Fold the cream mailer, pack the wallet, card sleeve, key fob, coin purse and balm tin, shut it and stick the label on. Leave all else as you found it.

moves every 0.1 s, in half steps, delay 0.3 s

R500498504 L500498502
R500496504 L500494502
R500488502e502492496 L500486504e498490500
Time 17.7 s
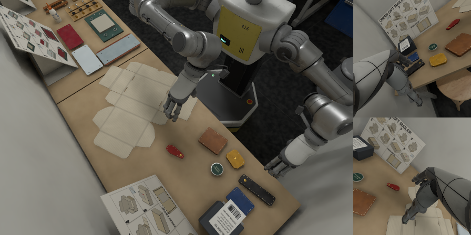C566 R500657327500600500430500429104t509490633i525612635m507613635r489613631e466612416 L588683284500600500570500571104t509510633i525388635m507387635r489387631e676680326

R500476502e502480496 L500476504e500478500
R500464504e500468496 L500464504e500466500
R500456504e500460498 L502456504e500458500
R500446504e502454498 L500446502e498450498
R500442504e504452498 L500442502e498448496
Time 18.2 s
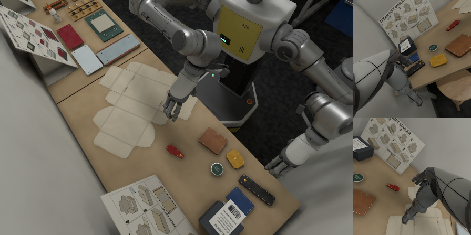C566 R500654327500600500430500429104t509490633i525612635m507613635r489613631e466608416 L587680284500600500570500571104t509510633i525388635m507387635r489387631e676676326

R500446504e504456498 L500446502e498452496
R500456502e502462496 L500456504e498460498
R500458502e502462496 L500458504e498460500
R500456502e502460496 L500454502e498456500
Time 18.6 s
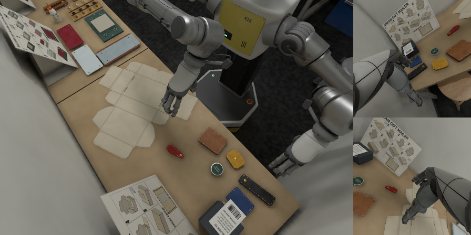C566 R500643327500600500430500429104t509490633i525612635m507613635r489613631e467598416 L588669284500600500570500571104t509510633i525388635m507387635r489387631e675666326

R502456504e502460496 L502454502e500458500
R502454504e502460496 L502454504e498458500
R500456504e500460496 L500456504e500458500
R500452504e502456496 L500452504e498454498
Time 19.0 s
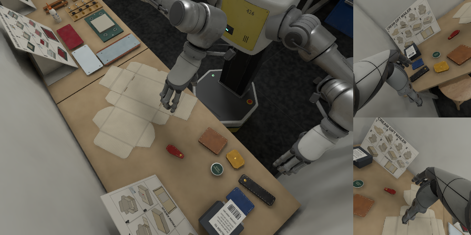C566 R500634327500600500430500429104t509490633i525612635m507613635r489613631e467590416 L588660284500600500570500571104t509510633i525388635m507387635r489387631e675657326

R500454504e502458496 L500454504e498456500
R500454504e502458496 L500454504e498456500
R500454504e502458496 L500452502e498454498
R500454504e502458496 L500452502e498456498
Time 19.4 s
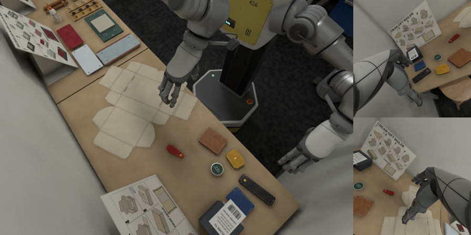C566 R500625327500600500430500429104t509490633i525612635m507613635r489613631e467581416 L588651284500600500570500571104t509510633i525388635m507387635r489387631e675648326

R500454502e502458496 L500454504e500456500
R500454502e502458496 L500454504e500456500
R500454504e502458496 L502454504e500456500
R500454504e502460496 L502454504e498458500
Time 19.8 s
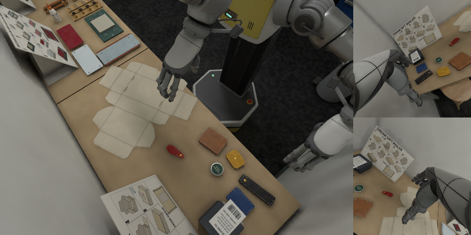C566 R500616327500600500430500429104t509490633i525612635m507613635r489613631e467571416 L588642284500600500570500571104t509510633i525388635m507387635r489387631e675639326

R500460504e500462496 L500460504e500460500
R500470504e498466494 L500468502e500466502
R500482504 L500480502
hold
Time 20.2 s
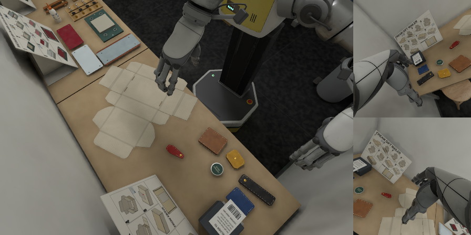C566 R500608327500600500430500429104t509490633i525612635m507613635r489613631e467565416 L588634284500600500570500571104t509510633i525388635m507387635r489387631e676632326

hold
hold
hold
hold
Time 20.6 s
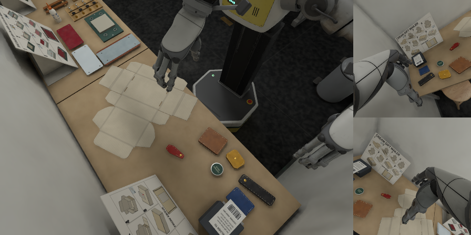C566 R500605327500600500430500429104t509490633i525612635m507613635r489613631e466560416 L588630284500600500570500571104t509510633i525388635m507387635r489387631e676628326

R502496504 B500496502
B499488507
B498476514
B497464520
B496454526
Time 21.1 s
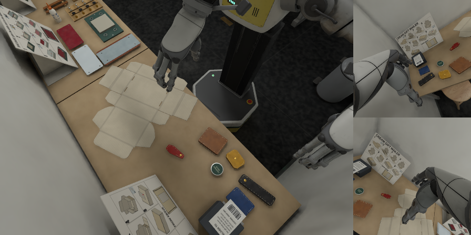C566 R501604327500600500430500429104t509490633i525612635m507613635r489613631e465560417 L588630285500600500570500572104t509510633i525388635m507387635r489387631e675628328

B496445531
B496438535
B496433538
B495431540
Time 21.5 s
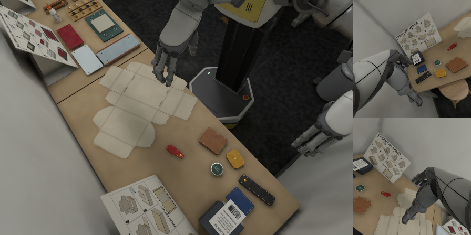C566 R498604333500600500434500425104t509490633i525612635m507613635r489613631e459560421 L588630295500600500566500575104t509510633i525388635m507387635r489387631e673627341

B496430541
B496431540
B496435537
B495440534
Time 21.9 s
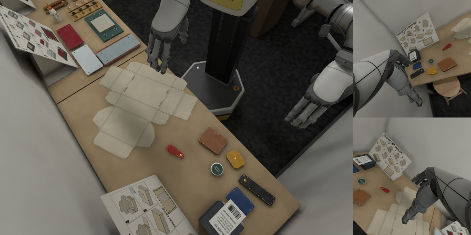C566 R493604345500600500443500418104t509490633i525612635m507613635r489613631e442560428 L586630319500600500557500582104t509510633i525388635m507387635r489387631e664628379

B496448530
B497457525
B498468518
B498479512
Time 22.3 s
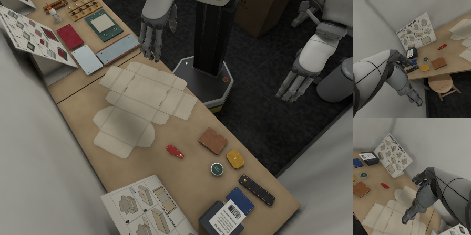C566 R486604356500600500452500412104t509490633i525612635m507613635r489613631e428560432 L582630339500600500548500588104t509510633i525388635m507387635r489387631e654628406

hold
R502498502
hold
hold
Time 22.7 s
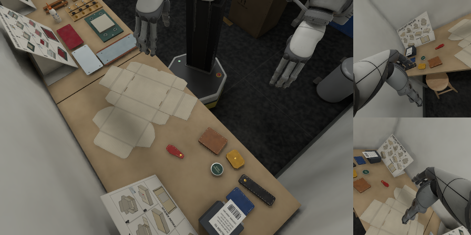C566 R483604360500600500456500410104t509490633i525612635m507613635r489613631e423560433 L579630348500600500543500590104t509510633i525388635m507387635r489387631e650628416

hold
hold
R500500506
R510506502500500494500
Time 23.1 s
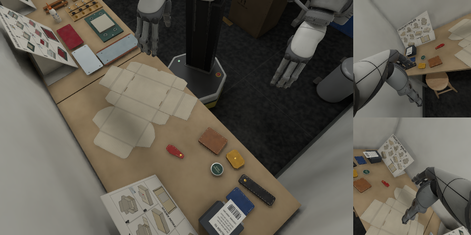C566 R484604360500600500456500410104t509490633i525612635m507613635r489613631e423560433 L581630347500600500543500590104t509510633i525388635m507387635r489387631e650628415

R524514503501500484500
R536524506499500472500e488528493
R549532512500500460500e482536493
R565536519503502448500e478548491
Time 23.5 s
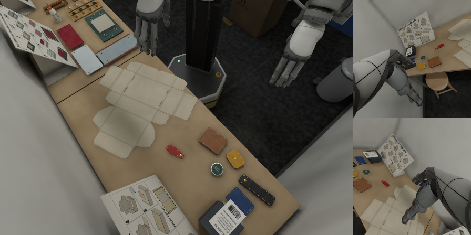C566 R485605360503600500456502410104t509490633i525612635m507613635r489613631e422562433 L580630347500600500544500590104t509510633i525388635m507387635r489387631e650628415

R581534524507506434500e473564489
R593528531512510421500e468574490
R600512539519514409500e462588494
R600492549525518397500e460600498
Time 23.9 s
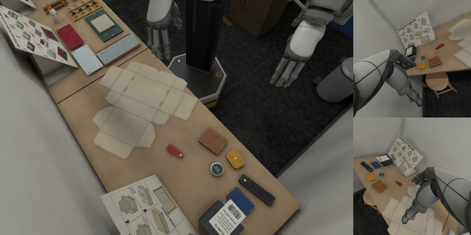C566 R498612362532595502458516411104t509490633i525612635m506613635r489613631e418570431 L580630347500600500544500590104t509510633i525388635m507387635r489387631e650628415

R589468553536524388500e458610504 L500498504
R570444552548528380500e459620510
R544420546562532373500e461628516
R510404537575532366500e461636528
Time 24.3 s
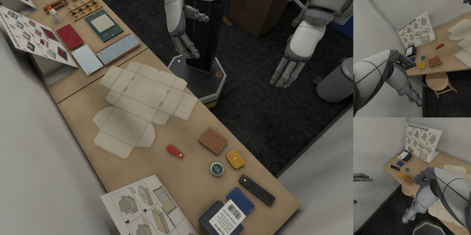C566 R518613369577563507468548418104t509490633i525612635m506613635r489613631e413583431 L580630347500600500544500590104t509510633i525388635m507387635r489387631e650628415

R477408523581528364500e466646536
R451430510583524368500
R428462498585522372500
R407490485589520372500
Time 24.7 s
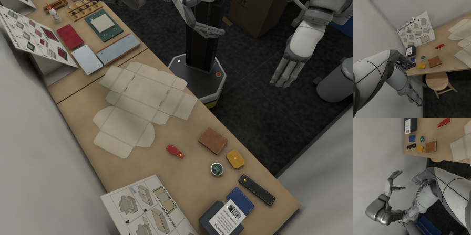C566 R528592378595471491523588457104t509490633i525612635m506613635r489613631e402612436 L580630347500600500544500590104t509510633i525388635m507387635r489387631e650628415

R383520478589522372500
R367552475591524372500
R359588479589524372500
R360622487588526374500e545650592
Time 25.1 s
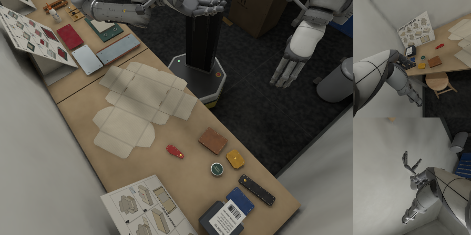C566 R510584374540428443586551496104t509490633i525612635m506613635r489613631e401640446 L580630347500600500544500590104t509510633i525388635m507387635r489387631e650628415

R368650501586530380500e543628596
R385666522582532388500e543608596
R402680543577536394500e549600599
R421682564573538402500e553586597
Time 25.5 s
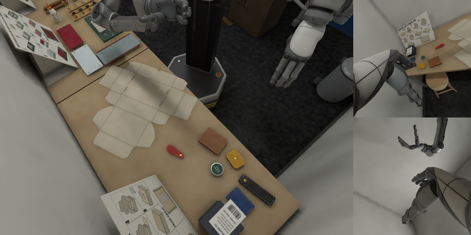C566 R480605367479474406595471487104t509490633i525612635m506613635r489613631e406668465 L580630347500600500544500590104t509510633i525388635m507387635r489387631e650628415

R442676581569540411500e552572591
R461664592566538421500e550560585
R477646597562536431500e548548577
R487626599555534443500e545538568
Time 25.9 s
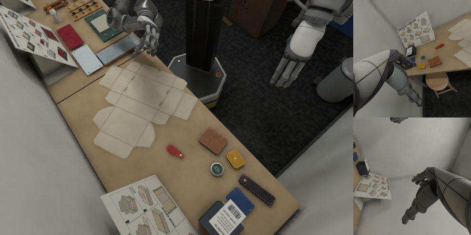C566 R461644377465547419550436442104t509490633i525612635m506613635r489613631e415685485 L580630347500600500544500590104t509510633i525388635m507387635r489387631e650628415

R495606596548532452500e541530560
R500584588542528460500e536524550
R504566576536524468500e530518538
R505548562527518477500e523512527
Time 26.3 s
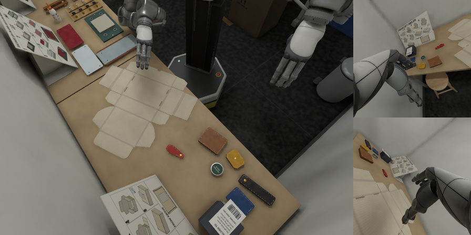C566 R457675397481586453505454412104t509490633i525612635m506613635r489613631e423694502 L580630347500600500544500590104t509510633i525388635m507387635r489387631e650628415

R506532544519512485500e517508517
R503516526512508493500e510504506
hold
R500500504
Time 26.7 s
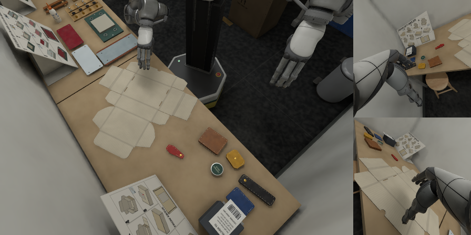C566 R458688412494597476484475404104t509490633i525612635m506613635r489613631e428697509 L580630347500600500544500590104t509510633i525388635m507387635r489387631e650628415

hold
hold
hold
hold
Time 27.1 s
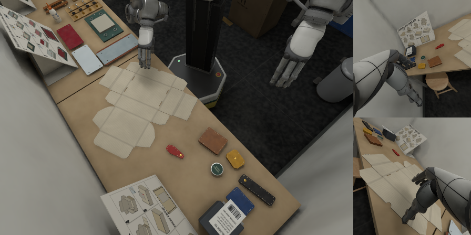C566 R458689414496598480481479404104t509490633i525612635m506613635r489613631e428697509 L580630347500600500544500590104t509510633i525388635m507387635r489387631e650628415

R498498504
hold
R498498504
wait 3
L498502500500500502500
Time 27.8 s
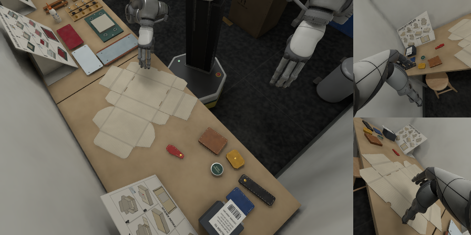C566 R458689414496598480481479404104t509490633i525612635m506613635r489613631e428697510 L580630347500600500544500590104t509510633i525388635m507387635r489387631e650628415

L494514492502498504500e490520494
L489530479504498508500e483538489
L482548469505496510500e469560482
R500498502 L470568460505496514500e455580480
L450586455507498516500e439596477
L428602454509500516500e419604472
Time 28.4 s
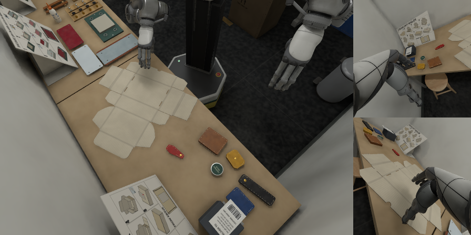C566 R458689414496598480481479404104t509490633i525612635m506613635r489613631e428697510 L579633345497600502543500590104t509510633i525388635m507387635r489387631e648632414

L400612457509504514500e400606467
L368618465509508512500e382606466
L335618478507512510500e361600467
L308610494506516506500e345590470
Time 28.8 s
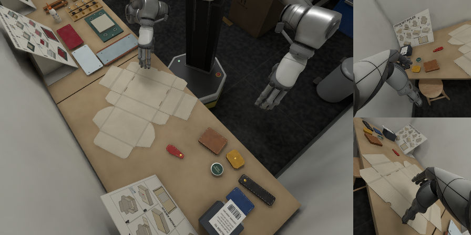C566 R458689414495598480481479404104t509490633i525612635m506613635r489613631e428697509 L570650336486599508541499591104t509510633i525388635m507387635r489387631e636649409

L287598513504520504500e335576476
L274578533500524502500e331560483
L271558551496528500500e332544492
L278538565492528498500e340528498
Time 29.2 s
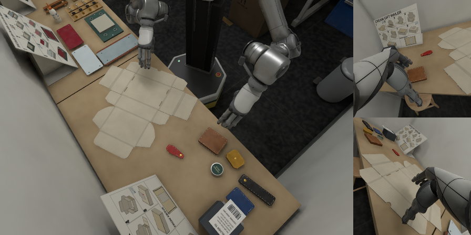C566 R458689414495598480481479404104t509490633i525612635m506613635r489613631e428697509 L533677330480596517550495586104t509510633i525388635m506387635r489387631e601673400

L298522574490528498500e356516505
L324508577488526499500e373508510
L354500573488522499500e395502513
L389496560490518499500e419498512
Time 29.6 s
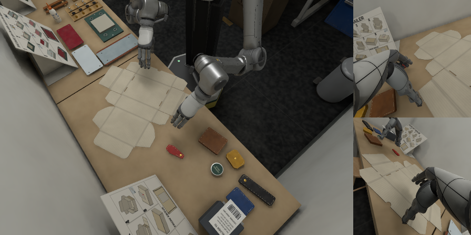C566 R458689414496598480481479404104t509490633i525612635m506613635r489613631e428697509 L488688340485597520566495575104t509510633i525388635m506387635r489387631e569679399

L426494544492512500500e445496509
L463496524494506500500e472498505
L488496509e490500501
hold
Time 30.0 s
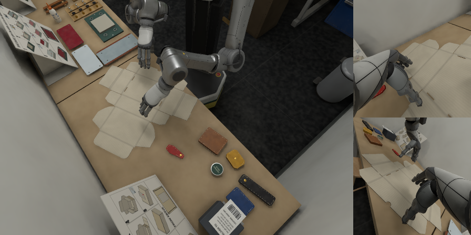C566 R458689414496598480481479404104t509490633i525612635m506613635r489613631e428697509 L460689352489598515576499565104t509510633i525388635m506387635r489387631e552679401

hold
hold
hold
hold
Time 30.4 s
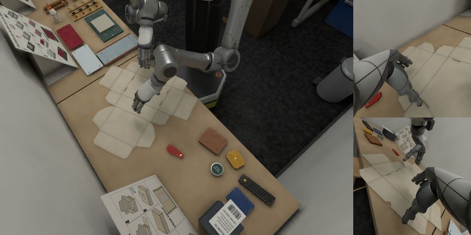C566 R458689414496598480481479404104t509490633i525612635m506613635r489613631e428697509 L457689354489599513577500563104t509510633i525388635m506387635r489387631e550679401

L504496502
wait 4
Ri498500500m499486500r500495501
Ri495500500m498458489r499471498 L502498502
Ri493500500m500441463r499437474
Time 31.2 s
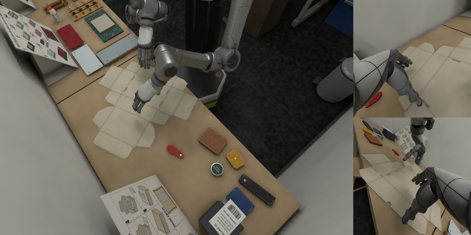C566 R458689414496598480481479404104t509490633i525612635m506613635r489613631e428697509 L457688354489599513577500564104t509510633i525388635m506387635r489387631e551679401

Ri494500500m501455449r500441447
Rm502481461r505469451
Rr501494473
Rr500498491
